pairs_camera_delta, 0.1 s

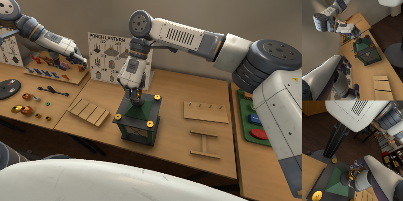R -51 -20 488, -1 58 82, -40 75 -53, 18, tips 15 30 124, 24 63 125, 7 64 125, -10 43 56, -22 42 51. L -293 -118 506, 0 57 82, -100 1 -1, 37, tips 15 -11 113, 15 -82 113, 6 -43 74, -10 -40 66, -22 -39 60. Base. Head 14 55. Camera 1450, 0 -57 -82

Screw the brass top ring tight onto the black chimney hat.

R: position x=+0 y=+2 z=+2 grip=-15 thumb thumb_x=+1 thumb_y=+9 thumb_z=-2 index index_x=-1 index_y=-5 index_z=-2 middle middle_x=+0 middle_y=-4 middle_z=-1 ring ring_x=-1 ring_y=-1 ring_z=+0 little little_x=+1 little_y=+0 little_z=+1 | L: grip=+1 thumb thumb_x=+0 thumb_y=+0 thumb_z=+0 index index_x=+0 index_y=+0 index_z=+0 middle middle_x=+0 middle_y=+0 middle_z=-1 ring ring_x=+0 ring_y=+0 ring_z=+0 little little_x=+0 little_y=+0 little_z=+0 | base forward=+0 left=+0 turn_left=+0.0
